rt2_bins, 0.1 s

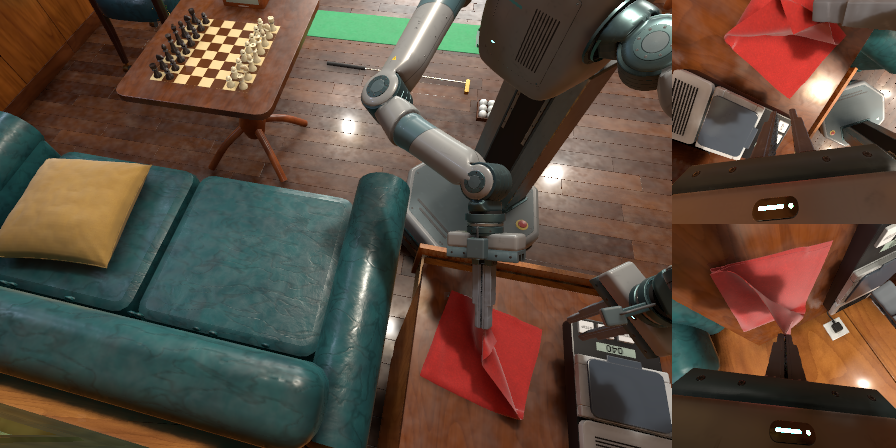R 578 438 889, 46 71 -54, -46 71 54, 2. L 439 540 898, 0 -9 -100, -15 -99 9, 22. Camera 885 471 1604, -22 -44 -87, -85 52 -5

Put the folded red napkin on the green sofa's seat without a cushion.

0 128 128 128 128 128 128 255 131 125 128 129 127 126 212
